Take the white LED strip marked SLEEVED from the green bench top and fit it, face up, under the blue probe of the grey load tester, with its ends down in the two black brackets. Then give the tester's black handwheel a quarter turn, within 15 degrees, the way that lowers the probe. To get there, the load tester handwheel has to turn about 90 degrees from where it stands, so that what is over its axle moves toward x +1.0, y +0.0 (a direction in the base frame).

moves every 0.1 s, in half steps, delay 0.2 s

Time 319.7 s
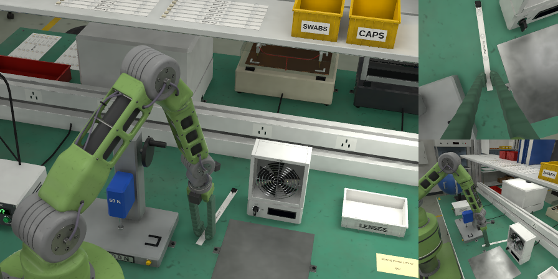C536 R505849610507598516591500458012e471680566

hold
R500500500500500500520
R500500500
hold
hold
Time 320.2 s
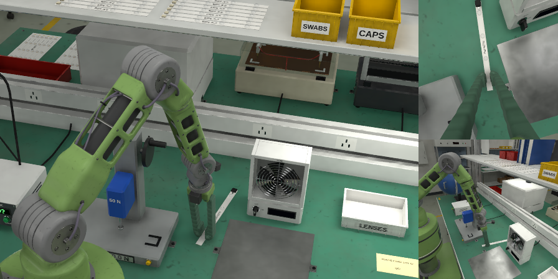C536 R505849610507598516591500458012e471680567

hold
hold
hold
hold
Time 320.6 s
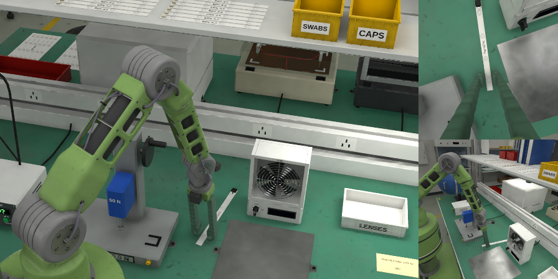C536 R505849610507598516591500458032e471680567

R500500500500500500504
R502490506498500501500
R507476517496500501500
R516470542489500505500
R528474568478500510500
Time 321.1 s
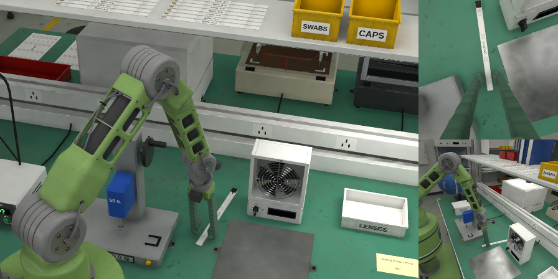C536 R506846612507599514591500458032e470679567

R540486582473500510500
R541494583473500510500
R531498573478500510500
R528504563482500509500
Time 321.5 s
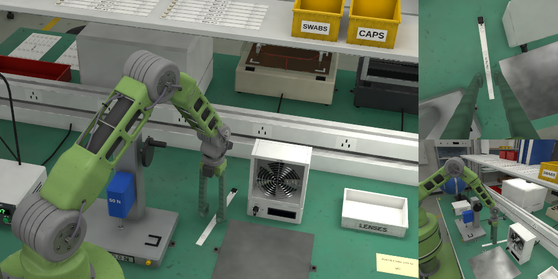C536 R513842628499600496591500458036e472692577

R520508549487500506500
R515508533492500503500
R509504521
R504502507500500500500
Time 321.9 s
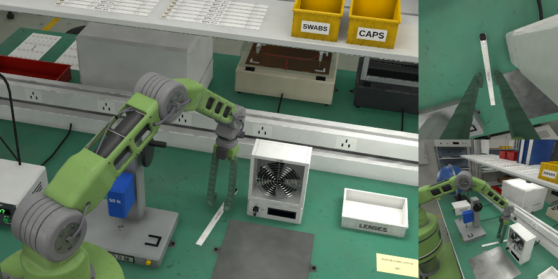C536 R518844639493598484591500458036e475711586

R501500502
hold
hold
R500502500
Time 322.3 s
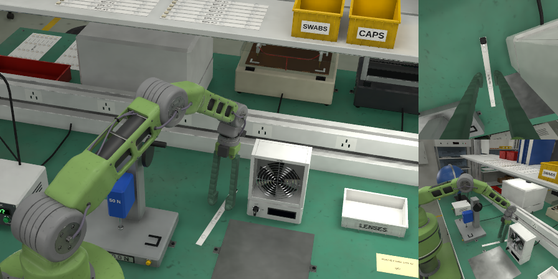C536 R519844640493598484591500458036e475713587

R502506499502500499493
R502510499
R501510502
R501510502
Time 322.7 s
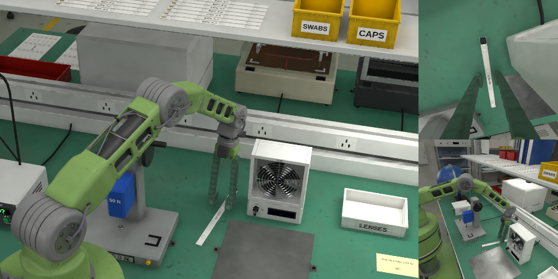C536 R519845640493599485591500458036e476712586

R500510500
R500508500
R500508500
R500508500
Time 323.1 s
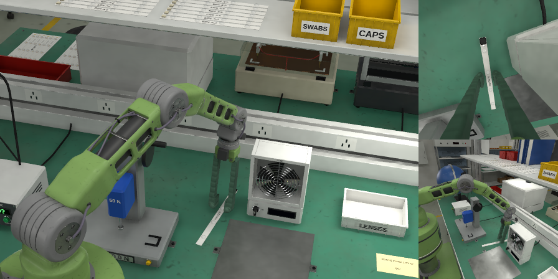C536 R519847640493599485591500458029e476714587

R500508500
R500508500
R500508500
R500506500
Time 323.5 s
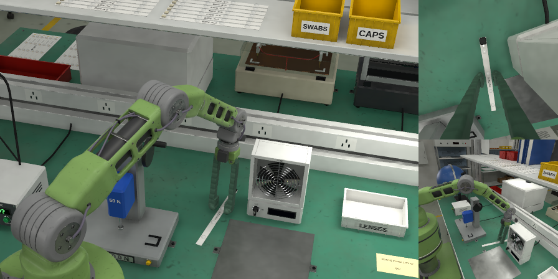C536 R519849640493599485591500458029e476715587

R500508500
R500512500
R500500500
hold
hold
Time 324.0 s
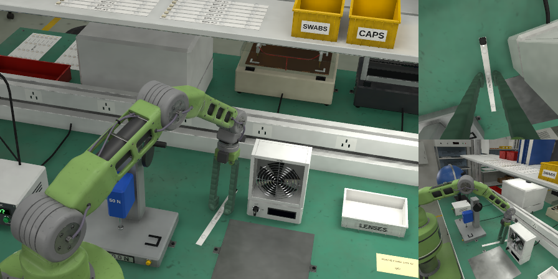C536 R519849640493599485591500458029e476715587

hold
hold
hold
R501502502500500500481
hold
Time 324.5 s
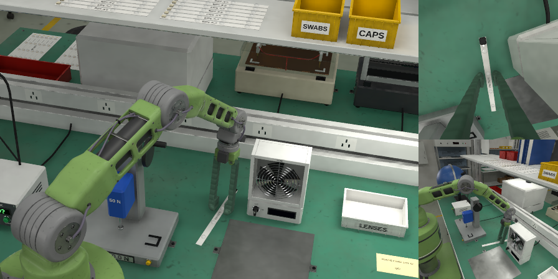C536 R519849640493599485591500458029e476715587

hold
R500502500
hold
hold
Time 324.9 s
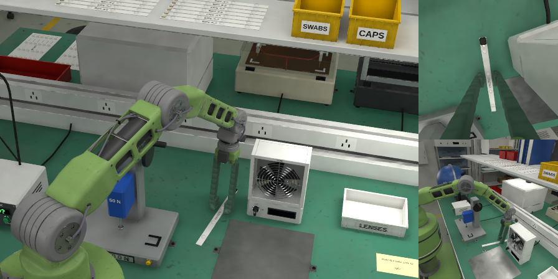C536 R519849640493599485591500458021e476715587

hold
R500500500500500500497
hold
R500494500
R500486500
R500478500
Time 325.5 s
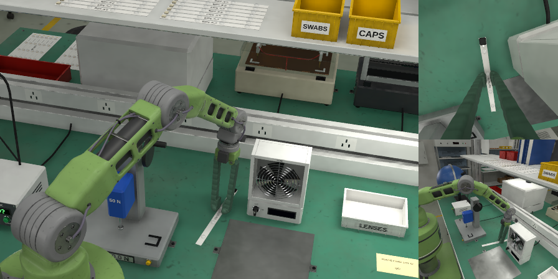C536 R519849640493599485591500458012e476715587

R500474500
R500478500
R500484500
hold
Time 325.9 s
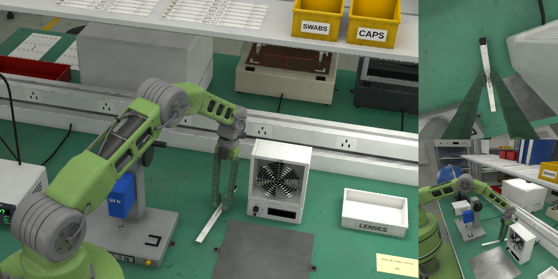C536 R519844640493599485591500458012e475712586

hold
R500500500
hold
R499498498500498500500
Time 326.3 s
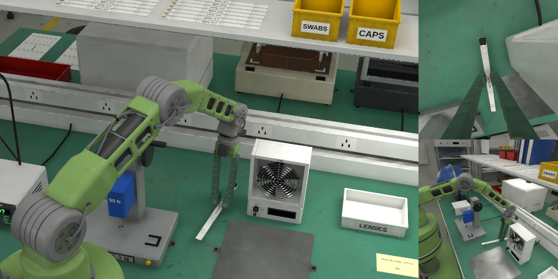C536 R519843640493599485591500458012e475711586

R494490492500496500500
R490478481500492500500
R480468463500482500500
R471462445498474501500
R462458429498468501500
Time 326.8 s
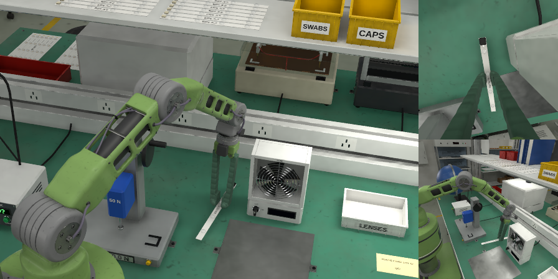C536 R517840637494599485593500463012e473703584

R457456418498462501500
R457456411498460501500
R459456409498460501500
R461458408497460502500
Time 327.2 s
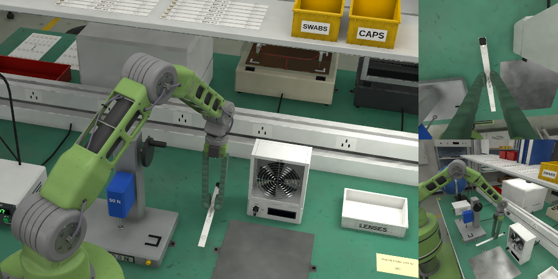C536 R509831621498599484599500488012e466683574

R461458408496462501500
R462456407496462501500
R462454407497462502500
R461454408497462502500
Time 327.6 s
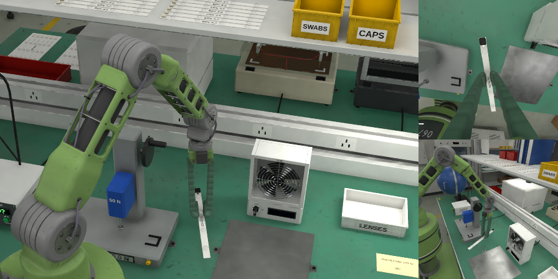C536 R500822601504599485598499518012e457666560

R459454412496462501500
R455450417496462501500
R451448419497462502500
R442444428498462501500
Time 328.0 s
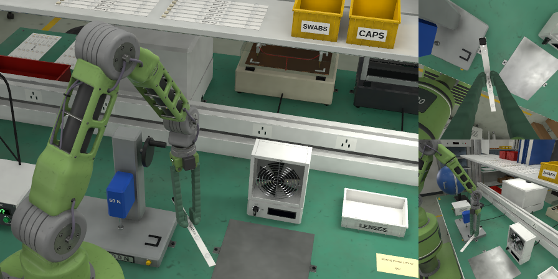C536 R491811581508599486589499546012e445653543

R434442440497464499500
R420444459496466501500
R411450478495468503500
R403462499497472502500
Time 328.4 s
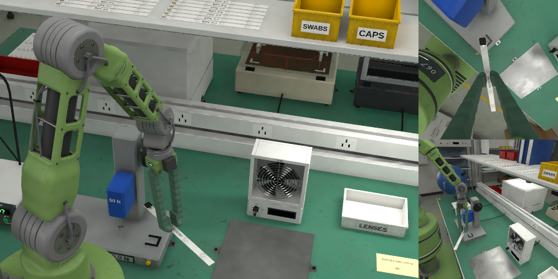C536 R477799567513599489572498569012e427644523

R399474514498476504500
R396490528498480504500
R398504539498484504500
R402522544499486506500
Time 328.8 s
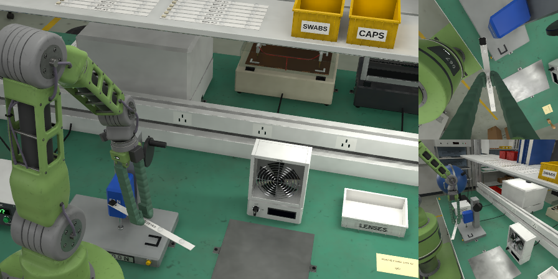C536 R456792567516598491557499582012e418642511

R406536546500484507500
R419556544502484506500
R431574541501484504500
R445588536501482504500
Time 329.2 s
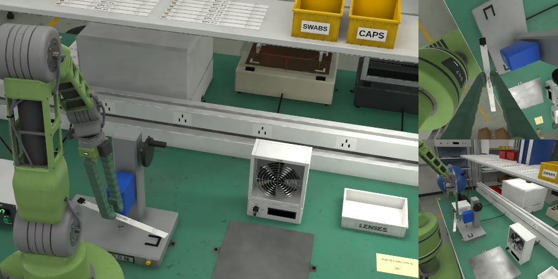C536 R436798576517598492546499589012e417644523

R457596533502482506500
R468598528502484506500
R477596527502484503500
R486586529504486502500
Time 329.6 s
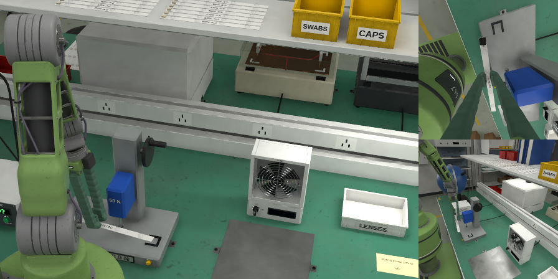C536 R425817583517598493534501594012e414651549

R493570533504488502500
R501546545
R508526555501496502500
R512510554
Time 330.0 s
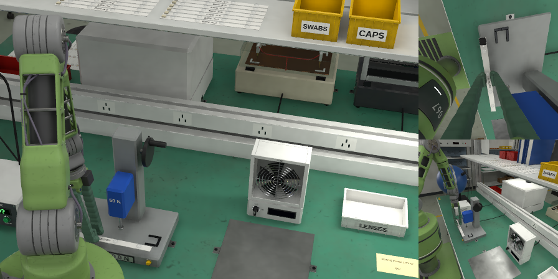C536 R423834589517598495524501597012e412661567

R510502548
R508500538
R505500526
R503500512
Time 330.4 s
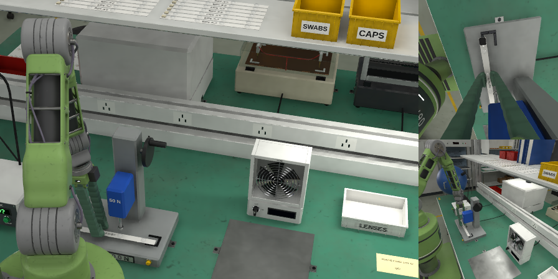C536 R425836600516599495523501597012e414664571

R501500504
R500500500502500499500
hold
hold
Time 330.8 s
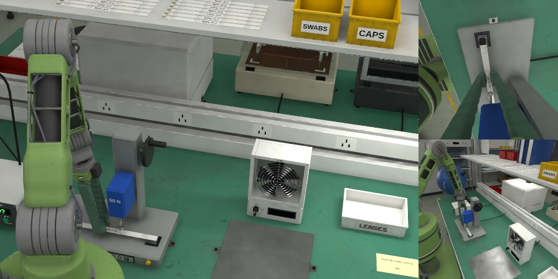C536 R426836603517599496523501597012e414665572

hold
R498504501
R497508502500502500500
R497508502
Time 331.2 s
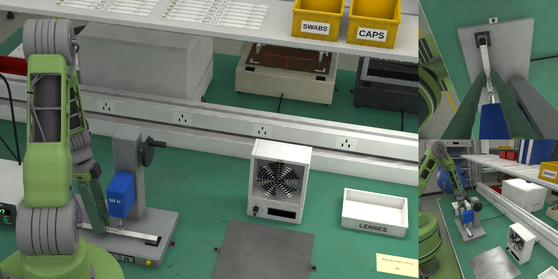C536 R426837603517598496523500597012e414665572

R500508500
R501508497
R500508500
R500506500
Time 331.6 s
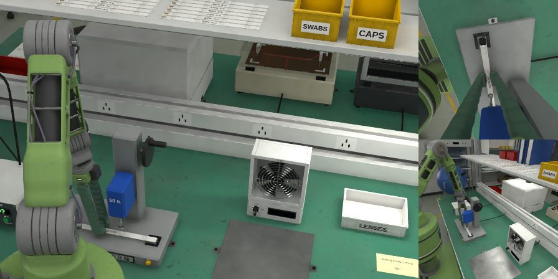C536 R425839603517598496524500597012e413666574

R500506500
R500500500
hold
hold
